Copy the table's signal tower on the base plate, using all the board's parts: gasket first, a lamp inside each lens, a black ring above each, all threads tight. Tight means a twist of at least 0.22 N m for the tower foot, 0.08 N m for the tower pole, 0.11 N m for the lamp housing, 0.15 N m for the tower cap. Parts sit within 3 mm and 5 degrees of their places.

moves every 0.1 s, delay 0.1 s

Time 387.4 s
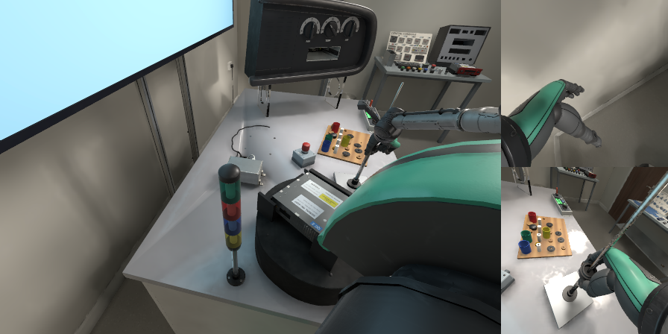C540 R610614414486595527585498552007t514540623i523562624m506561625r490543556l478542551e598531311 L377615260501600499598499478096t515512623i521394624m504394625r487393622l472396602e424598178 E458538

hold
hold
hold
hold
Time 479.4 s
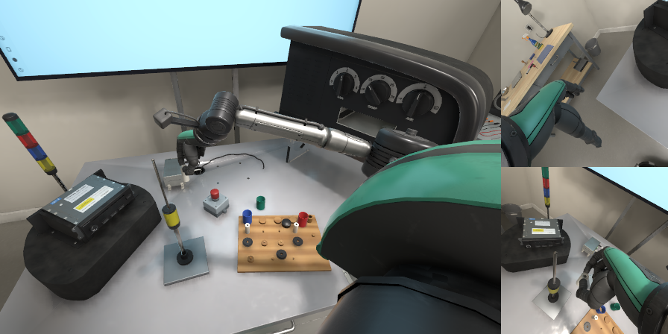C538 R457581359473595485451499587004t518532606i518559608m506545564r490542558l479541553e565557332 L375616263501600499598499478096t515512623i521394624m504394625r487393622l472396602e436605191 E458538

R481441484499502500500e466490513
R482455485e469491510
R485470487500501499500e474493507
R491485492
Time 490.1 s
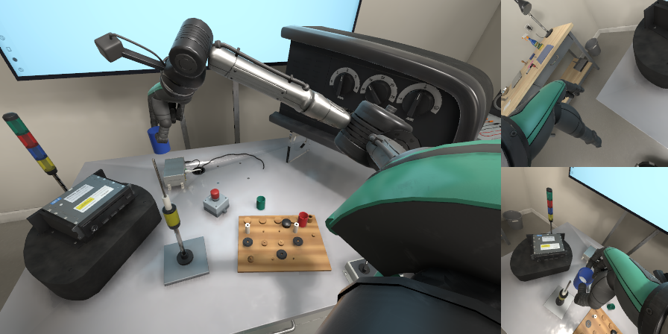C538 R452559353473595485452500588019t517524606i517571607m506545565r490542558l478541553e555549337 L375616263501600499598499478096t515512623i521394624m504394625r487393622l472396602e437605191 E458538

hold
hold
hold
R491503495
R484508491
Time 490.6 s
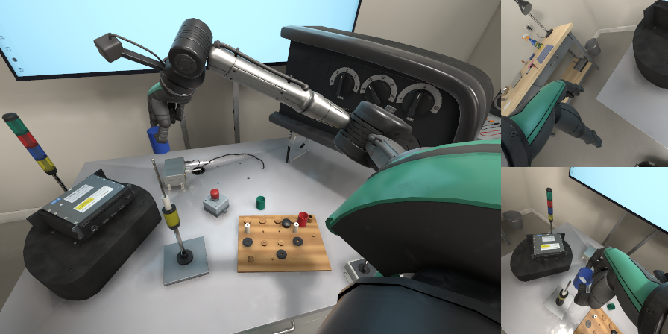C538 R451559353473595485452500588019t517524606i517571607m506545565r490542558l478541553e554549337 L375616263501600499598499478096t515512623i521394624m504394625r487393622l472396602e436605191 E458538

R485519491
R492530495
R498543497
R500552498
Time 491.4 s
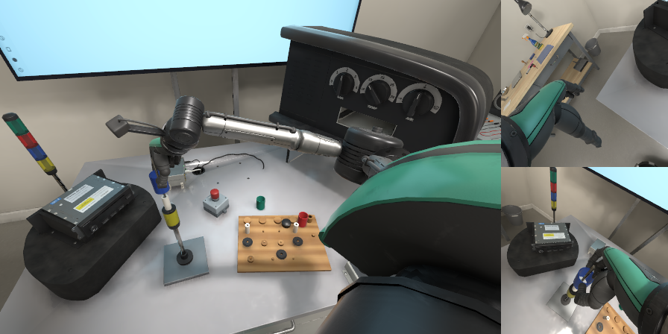C538 R446593350473595485452500588019t517524606i517571607m506545565r490542558l478541553e556561333 L375616263501600499598499478096t515512623i521394624m504394625r487393622l472396602e436605191 E458538

R500527499500501500500
R500516499
R500507500
hold
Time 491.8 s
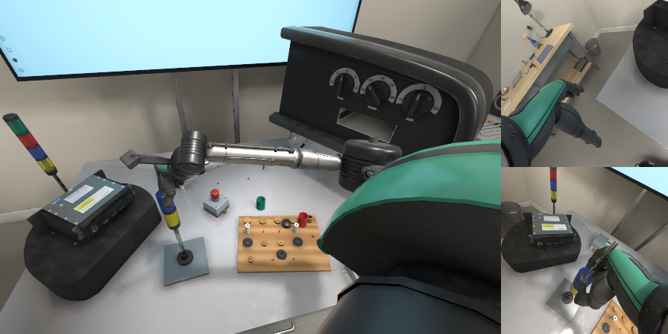C538 R446603349473595485453500588019t517524606i517571607m506545565r490542558l478541553e557564332 L375616263501600499598499478096t515512623i521394624m504394625r487393622l472396602e437605191 E458538

R500500500
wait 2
R500501500501500501500
R501503501501500502500
R501505501
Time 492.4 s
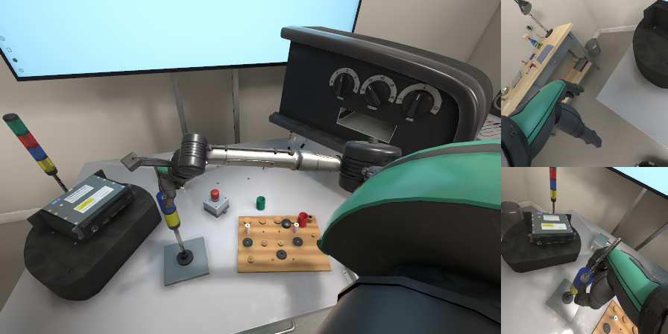C538 R446604350472595486453499588019t517524606i517571607m506545565r490542558l478541553e557564332 L375616263501600499598499478096t515512623i521394624m504394625r487393622l472396602e437605191 E458538

R501504501
R500502500
Rt499503499i500497499
Rt500501500i500499500
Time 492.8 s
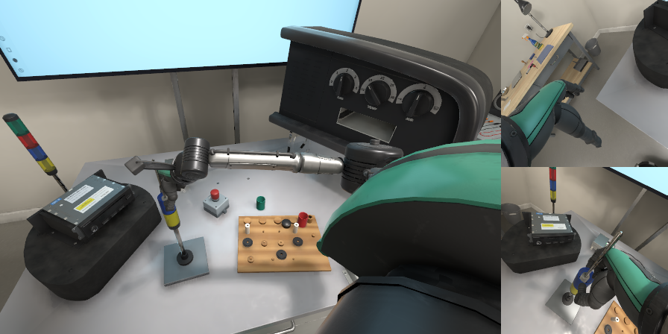C538 R446605350471595486453498588019t517524606i517571607m506545565r490542558l478541553e558564331 L375616263501600499598499478096t515512623i521394624m504394625r487393622l472396602e437605191 E458538

Rt500499500i500501500
Rt500498500i500501500
Rt500498500i500502500
R500500500t500497500i500502500
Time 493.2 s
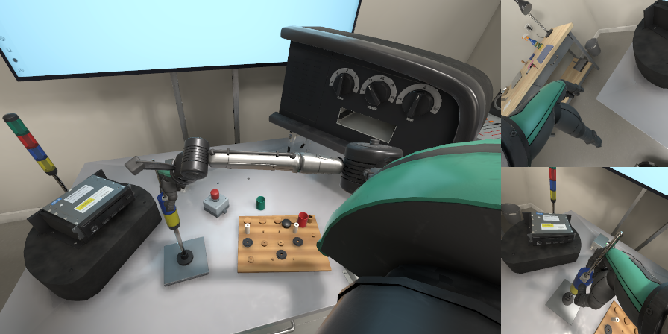C538 R446605350471595486453498588022t517522606i517573607m506545565r490542558l478541553e558564331 L375616263501600499598499478096t515512623i521394624m504394625r487393622l472396602e437605191 E458538

Rt499494501i499505500m500500501r500500501l500500501
Rt499494502i499505501m500499505r500499504l500500503
Rt499496501i499504501m500500506l500499503
Rm500500506r500500504l500500503
Rm500500504r500501503l500500502
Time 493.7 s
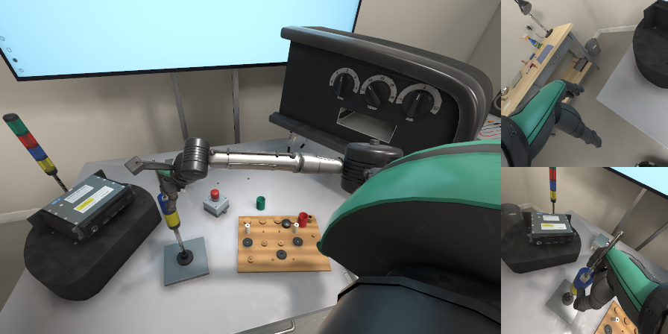C538 R446605350471595486453498588031t516515608i516578608m506544570r490541561l478540555e558564331 L375616263501600499598499478096t515512623i521394624m504394625r487393622l472396602e437605191 E458538

R500498500m500499503r500500502
R500497500r500500502l500500502
R500497500m500500501
Rr500499501
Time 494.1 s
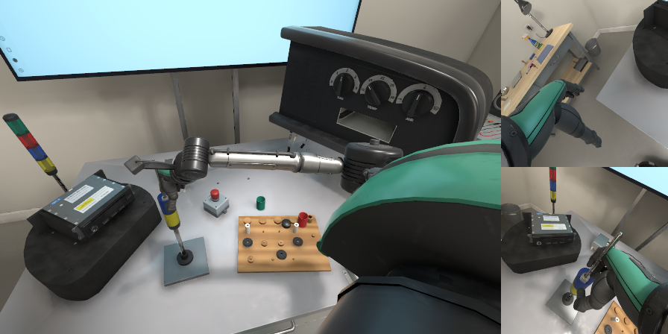C538 R446605350471595486453498588030t516515607i516578608m506543574r490541564l478540558e558564332 L375616263501600499598499478096t515512623i521394624m504394625r487393622l472396602e437605191 E458538

Rr500499501l501499501
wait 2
R510497505
R519496510
R525504511500503500500
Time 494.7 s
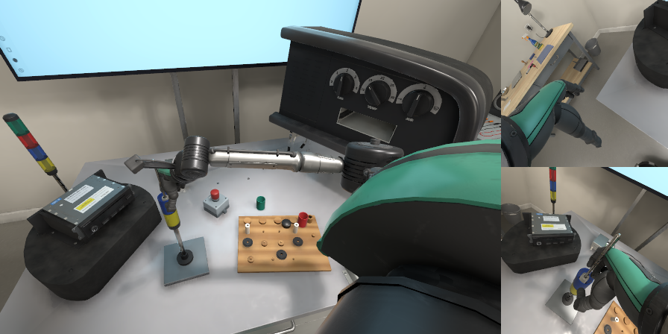C538 R449604351471595486453498588031t516515607i516578608m506544574r490540566l479540559e561562331 L375616263501600499598499478096t515512623i521394624m504394625r487393622l472396602e437605191 E458538

R527516508500507500500
R532532506500514500500t500503500i500498499m500500499r500500499
R536545506500520499500t500501499i500499499m499500500r500500501
R540552506500523499500t500502500i500498500m500500499r500500499e517505490
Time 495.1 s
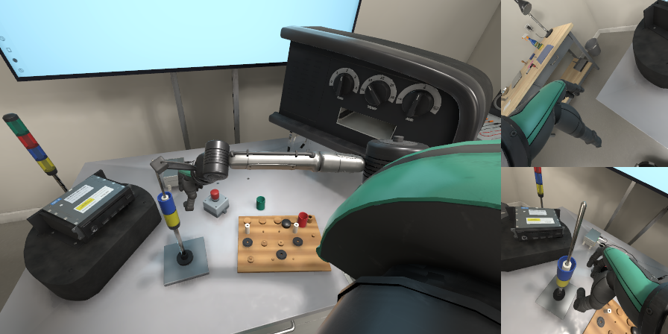C538 R458610355470595489462498592030t516516607i516578608m506544574r490540566l479540559e568562329 L375616263501600499598499478096t515512623i521394624m504394625r487393622l472396602e436605191 E458538

R541553507500524499500t500499500i500501500m500500501r500500501
R541553508500525500500i500501500
R542553508499526500500
R543552508499526499500
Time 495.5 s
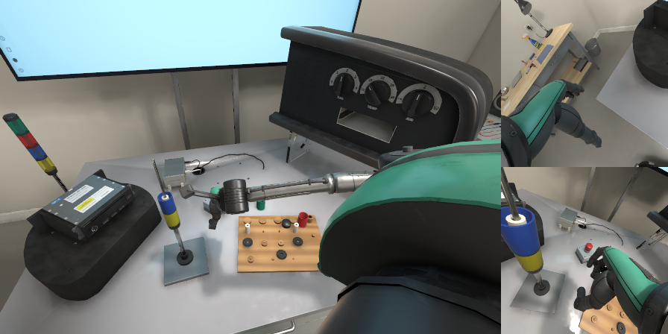C538 R477634358468595501499499600029t516516607i516578608m506544575r490540566l479539559e574566324 L375616263501600499598499478096t515512623i521394624m504394625r487393622l472396602e437605191 E458538

R543551508500525499500
R542550508500524499500i500499500e500514492
R540547507500522499500
R531538506500516500500
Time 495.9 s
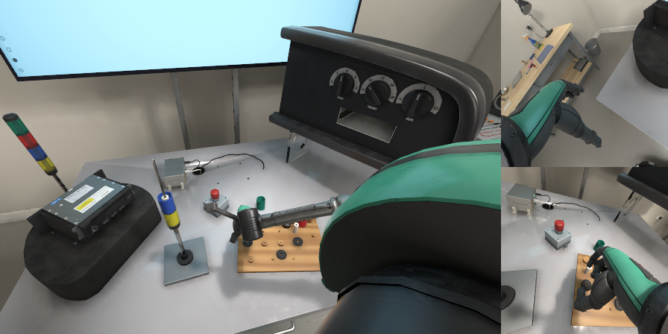C538 R494655363470595510533500594029t516516607i516578608m506544575r490540566l479539559e575572320 L375616263501600499598499478096t515512623i521394624m504394625r487393622l472396602e436605191 E458538

R521528503500510500500
R510514501500505500500
R503505500
R500500500
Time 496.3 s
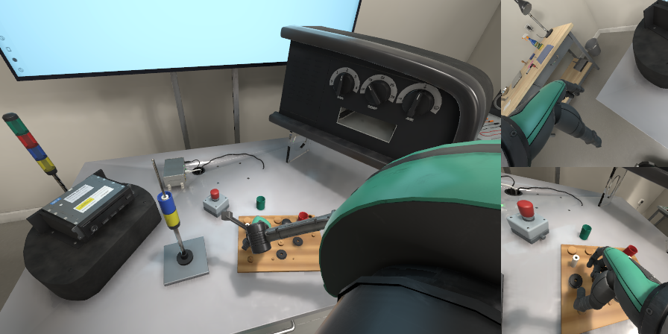C538 R501665364472595514545500589029t516516607i516577608m506544575r490540566l479539559e574575318 L375616263501600499598499478096t515512623i521394624m504394625r487393622l472396602e436605191 E458538

hold
hold
R495512503
R491525506
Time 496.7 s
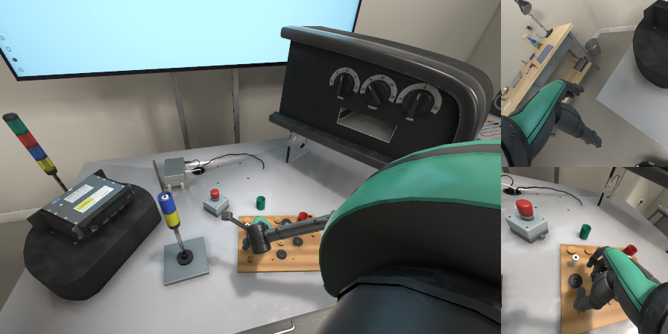C538 R501665364472595514545500589029t516516607i516577608m506544575r490540566l479539559e574575318 L375616263501600499598499478096t515512623i521394624m504394625r487393622l472396602e436605191 E458538

R492528505
R497521503
R499511501
hold
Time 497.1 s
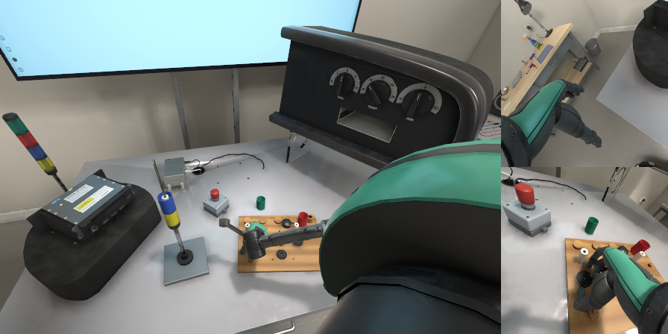C538 R499675366472595514545500589029t516516607i516577608m506544575r490540566l479539559e568582316 L375616263501600499598499478096t515512623i521394624m504394625r487393622l472396602e437605191 E458538

hold
Rt500502499i500497500
Rt501507499i501492500
Rt502512499i502488500
Rt501511500i501489500
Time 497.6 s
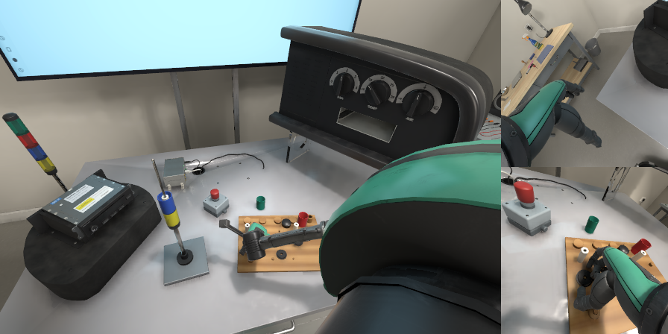C538 R499675366472595514545500589022t516520606i517571608m506544575r490540566l479539559e568582316 L375616263501600499598499478096t515512623i521394624m504394625r487393622l472396602e436605191 E458538

Rt500503501i500498500
Rt499498499i500498498m500500499r500500499
Rt500500497i501496497m500500497r500500497l500500498
Rt500500498
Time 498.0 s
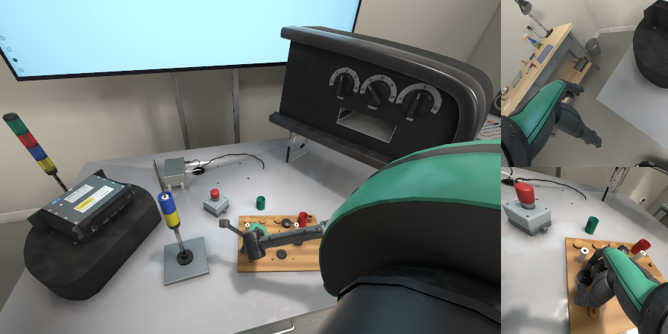C538 R499675366472595514545500589019t516522607i517568608m506544574r490540566l479539559e568582316 L375616263501600499598499478096t515512623i521394624m504394625r487393622l472396602e436605191 E458538

Rt501504499i501495499m500500497r500500497l501500497
Rt500504499m500500497r500500497
Rm500500497r500500497l501501498
R500498500m500500497r500500497l500500498
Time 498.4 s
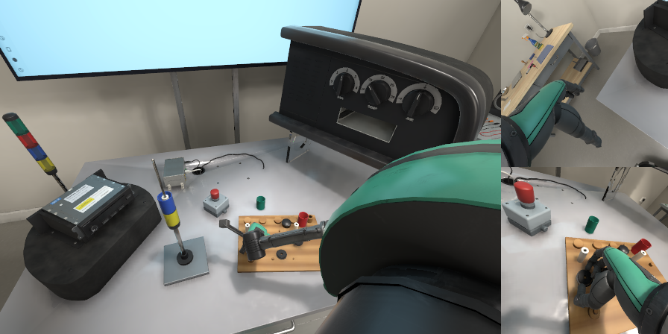C538 R499675366472595514545500589019t517522607i517568608m506544570r490540562l479540556e568582316 L375616263501600499598499478096t515512623i521394624m504394625r487393622l472396602e436605191 E458538

R500491500m500500497l500500498
R499481500
R494467498500498500500m500500497r500501498l500501498e509483509
R487456495500495500500
